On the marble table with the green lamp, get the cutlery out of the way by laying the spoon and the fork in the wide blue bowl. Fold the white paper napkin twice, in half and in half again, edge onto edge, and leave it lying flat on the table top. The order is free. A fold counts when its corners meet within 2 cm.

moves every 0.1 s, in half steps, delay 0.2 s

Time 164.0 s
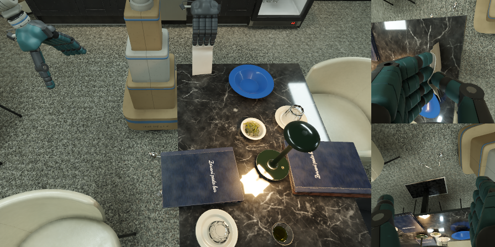C559 R380660411530595493523500597156t500404681i543593684m514593684r486593684l457593684e352616496 L524676475501588452497548588000t500510677i543489683m514489683r486489683l457489683e512612589

hold
hold
hold
hold
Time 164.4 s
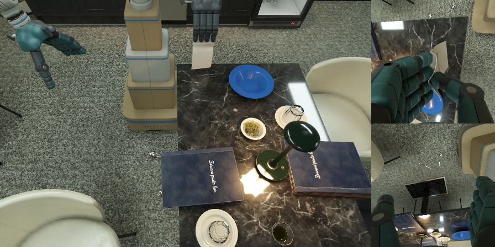C559 R380660411530595493523500597156t500404681i543593684m514593684r486593684l457593684e352616496 L524671473501589455497545589000t500510678i543489683m514489683r486489683l457489683e515614586

hold
hold
L501498502
hold
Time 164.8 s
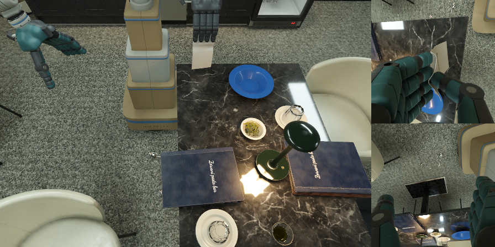C559 R380660411530595493523500597156t500404681i543593684m514593684r486593684l457593684e352616496 L524671473501589455497545589000t500510677i543489683m514489683r486489683l457489683e515614586

hold
hold
hold
hold
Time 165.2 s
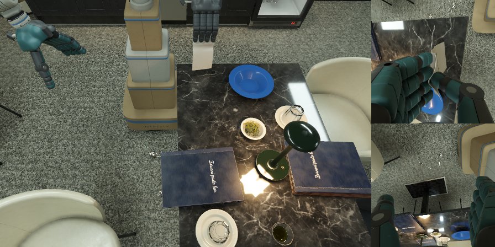C559 R380660411530595493523500597156t500404681i543593684m514593684r486593684l457593684e352616496 L524671473501589455497546589000t500510677i543489683m514489683r486489683l457489683e516614586

hold
hold
hold
hold
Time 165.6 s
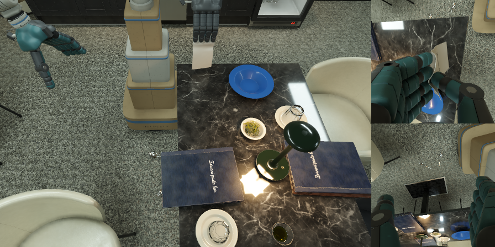C559 R380660411530595493523500597156t500404681i543593684m514593684r486593684l457593684e352616496 L524671473501589455497546589000t500510677i543489683m514489683r486489683l457489683e516614586

hold
hold
hold
hold
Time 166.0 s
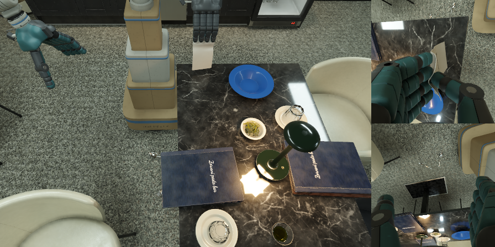C559 R380660411530595493523500597156t500404681i543593684m514593684r486593684l457593684e352616496 L524671473501589455497546589000t500510677i543489683m514489683r486489683l457489683e516614586

hold
hold
hold
hold
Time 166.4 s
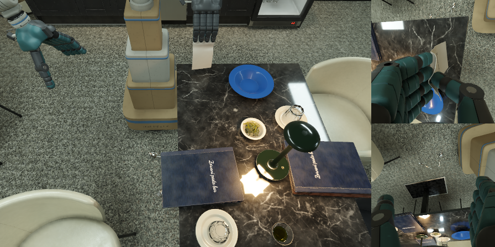C559 R380660411530595493523500597156t500404681i543593684m514593684r486593684l457593684e352616496 L524671473501589455497545589000t500510677i543489683m514489683r486489683l457489683e516614586

hold
hold
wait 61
L501510497
L500524493
